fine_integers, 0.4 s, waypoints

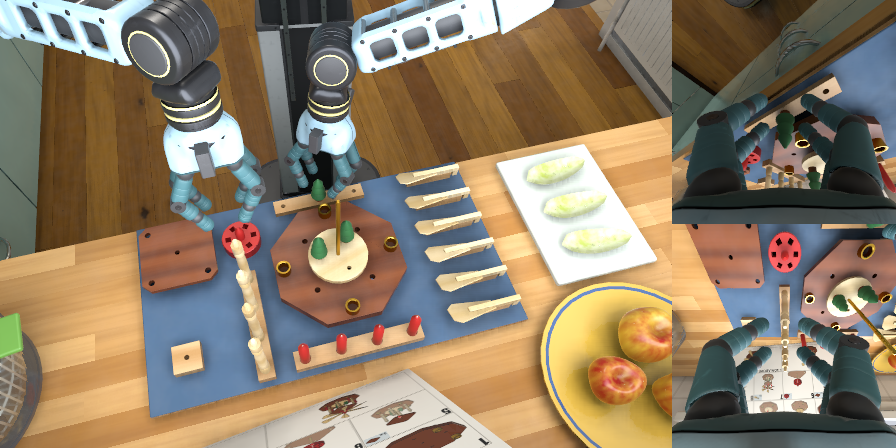R 531 -118 196, 24 4 -97, -17 98 0, 29, tips 19 -23 131, 19 23 131, -19 23 131, -19 -23 131. L 393 10 49, 18 -10 -98, 47 88 0, 34, tips 19 25 131, 19 -25 131, -19 -25 131, -19 25 131. Base. Camera 886 -4 738, -51 4 -86, 8 100 0
53141,-11762,19616,-2537,28899,310,2931,1881,-2292,13143,1857,2258,13090,-1857,2268,13120,-1857,-2273,13120,39284,988,4905,7089,28551,-749,3365,1859,2482,13138,1857,-2502,13143,-1857,-2503,13094,-1857,2548,13129,0,0,0

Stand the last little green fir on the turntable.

53137,-11766,19618,-2537,28899,302,2937,1882,-2218,13136,1857,2271,13085,-1857,2216,13111,-1857,-2222,13111,39335,1052,4579,7081,28541,-749,3214,1859,2383,13138,1857,-2302,13143,-1857,-2403,13094,-1857,2448,13129,0,0,0
